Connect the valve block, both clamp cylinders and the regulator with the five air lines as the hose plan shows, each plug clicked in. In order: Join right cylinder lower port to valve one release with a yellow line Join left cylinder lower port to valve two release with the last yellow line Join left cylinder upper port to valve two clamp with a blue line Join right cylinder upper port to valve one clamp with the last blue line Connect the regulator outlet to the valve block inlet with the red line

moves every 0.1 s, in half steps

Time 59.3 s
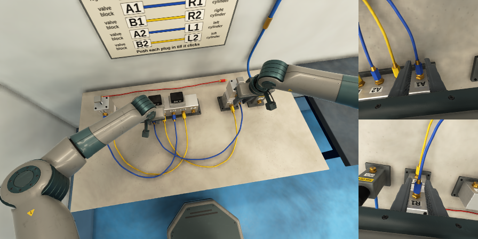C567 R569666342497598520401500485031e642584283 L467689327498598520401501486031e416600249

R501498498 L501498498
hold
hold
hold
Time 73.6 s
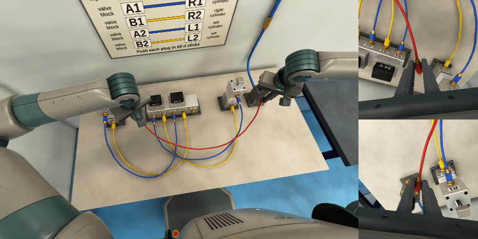C567 R590655338507598518407500536017e666577306 L458655319488598516421500439017e387580273

R538550489500472500500 L633552500501528498500
R540552487502472501500 L633550500500528497500
R542552487502472501500 L631550499498530499500e597536593
R542552487502472501500 L632548497500530500500e603536590
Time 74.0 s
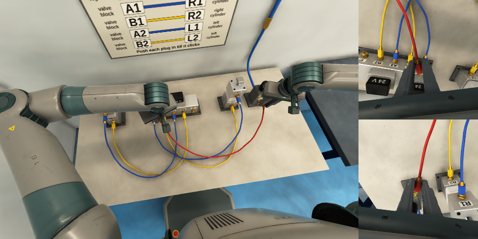C567 R596664337503598520402499521017e673582299 L480664320490598517412500453017e402586289

R542550487500472500500 L632548497501530498500e610536583
R542552487500470500500 L631548496501528498500e609538575
R540552490501470498500 L628552499501528498500
R537560498501470498500 L625558507501530498500
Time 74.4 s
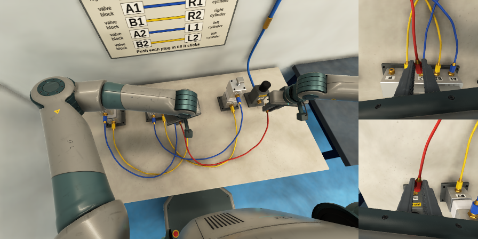C567 R603673335500598520400499504017e679586292 L502672320493598519405500468017e420592303

R531566506500472500500 L618568516501530498500
R525568516500474500500e503518492 L594570528501526498500
R515562524500478500500 L568568533501522498500
R509548522501484498500 L540554530501516498500
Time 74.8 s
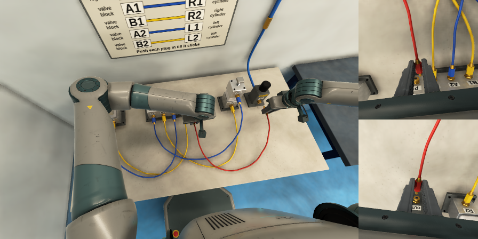C567 R608685338497598519401499489017e681589289 L518684325496598519402499482017e436600309

R501534516503490500500 L520538520501512498500
R500518507 L507520510
R499506502502498501500
hold
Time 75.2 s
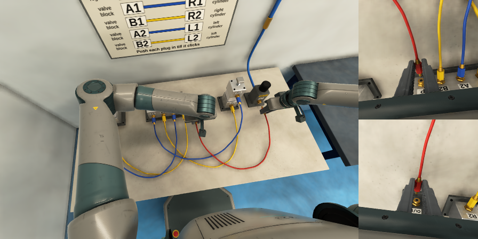C567 R608688340497598520401499486017e680591290 L519688327497598520401500486017e438604310

hold
hold
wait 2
R497496498
R494496498 L496500499
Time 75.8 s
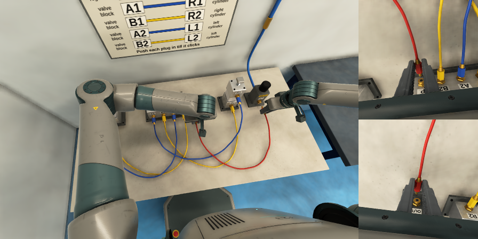C567 R608688340496598520401499486017e681591290 L519688327497598520401500486017e438604310

R493496500
hold
hold
hold
hold
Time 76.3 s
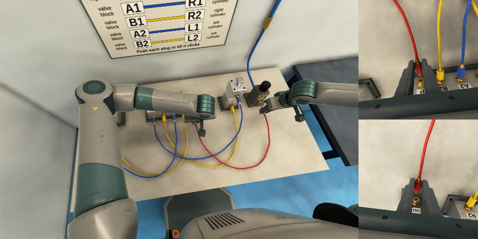C567 R607688340496598520401499486017e680591290 L519688327497598520401500486017e438604310

R495498514 L496498512
R491498528498498499500 L494498525
R489498532 L494500528
R490498523 L494500521
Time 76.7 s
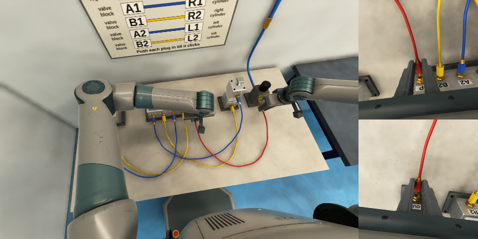C567 R606688344497598519401500485017e678591293 L518688331497598520401500486017e438603310

R493500512501500498500 L496502512e503496502
R497500508 L498502506
R497500510 L497500508
R495500514 L497500510500498500500
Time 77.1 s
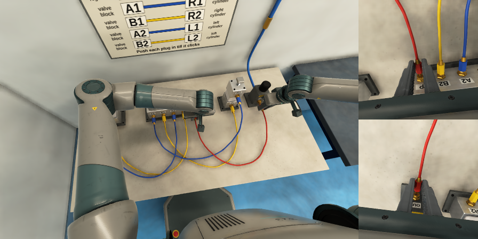C567 R606688345497598519401500485017e677591294 L518689332498598520401500486017e438603310

R495500514 L494498511
hold
R495500506
hold
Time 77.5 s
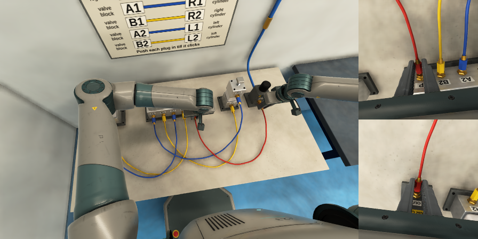C567 R606688347498598519401500486017e677591295 L518689333497598519401500486017e438603310

hold
R496500509 L494498508
R494500518 L494498515
R493500522 L493500520
R493502522 L493500520
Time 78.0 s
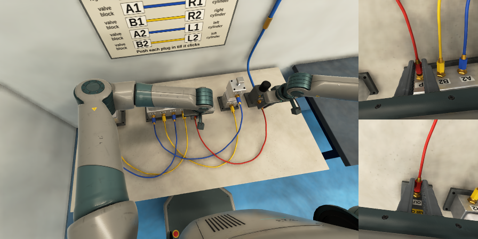C567 R606688347498598519401500486017e676591296 L518689334498598518401500486017e438603310

R494502521 L493500520
R495502514 L494500515
R496502505 L495500504
R496502495 L496500492
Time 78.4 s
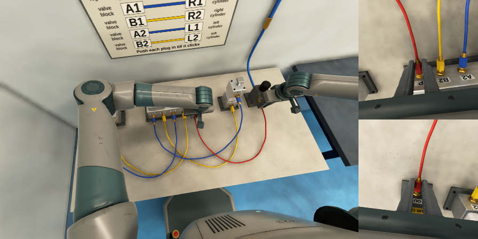C567 R606688348498598518401500485017e675591296 L518689335498598519401500486017e438603310

R498502493 L497500490
hold
hold
hold
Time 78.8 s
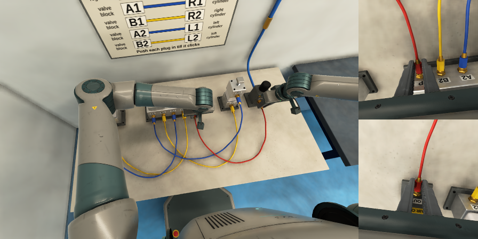C567 R606688348497598520401500485017e676591295 L518689335497598520401500486017e438603310

R495502496499500502514 L496500492500500500514
hold
hold
hold
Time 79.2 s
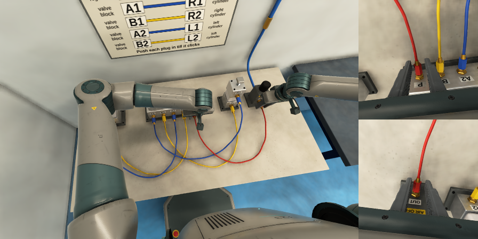C567 R605689348497598519401500485031e676592295 L518689334498598520401500486031e437603310

hold
hold
hold
hold
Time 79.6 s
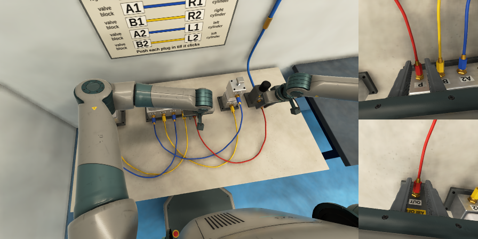C567 R606689348497598519401499486031e676592295 L518689334497598520401500486031e438603310

R501498496
hold
hold
L500498497
hold
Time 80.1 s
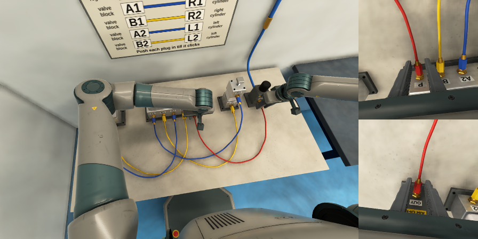C567 R606689347497598519401500486031e677592295 L518689334497598520401500486031e438603310

hold
R499468492e505482496 L498470489
R500438483e511470488 L500440480
R504408468e521460476 L502408467500500500500
R506398452e529462464 L507396455
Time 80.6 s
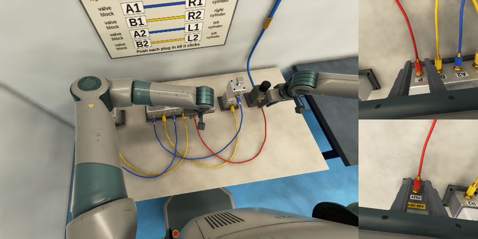C567 R606681346497598519401499485031e679588292 L518681331498598520401501486031e437599310

R508392443e531462458 L508388446e501456506
R509392439e531464456 L507388440e507428508
R508394433e529466454 L507392435e507424508
R509400432 L505396431
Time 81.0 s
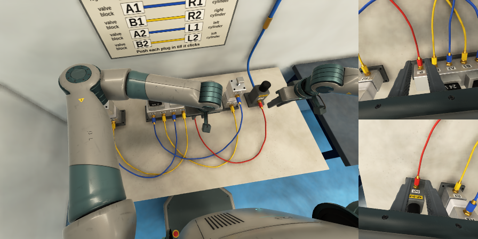C567 R608663336497598520401499486031e684582284 L520663322498598520401501486031e437587311

R508416433 L503412432
R507432440 L503430440
R503452452 L501452456
R502468467 L503470470
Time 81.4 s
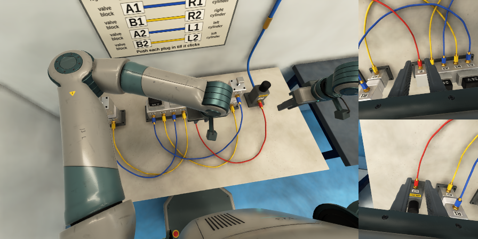C567 R609651326497598520401499485031e688579277 L521650312498598520401501486031e439578312

R498482479 L500484483
hold
hold
L498498496
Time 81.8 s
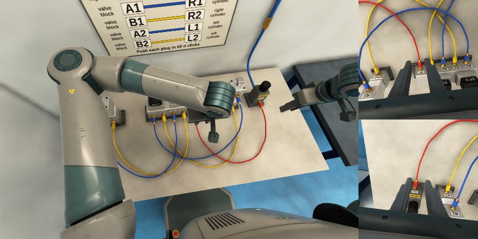C567 R609649324497598519401500486031e689578276 L521648311497598520401500486031e439577312

hold
R498498499
hold
hold
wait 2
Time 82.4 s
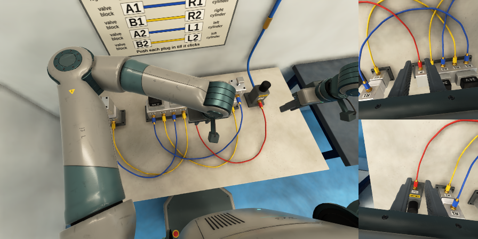C567 R609649324497598519401500486031e689578276 L521648311497598520401500486031e440577312

hold
hold
hold
hold
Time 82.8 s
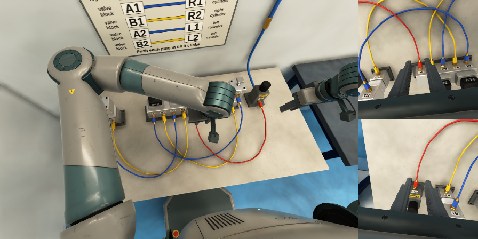C567 R609649324497598519401500485031e689578276 L521648311497598520401500486031e440577312

hold
hold
hold
hold
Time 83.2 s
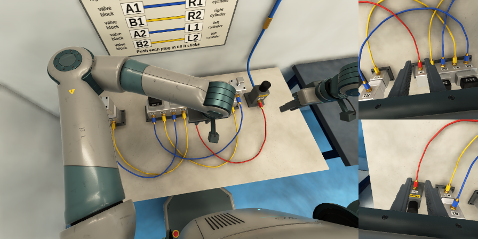C567 R609649324497598519401500485031e689578276 L521648311497598520401500486031e440577312

done
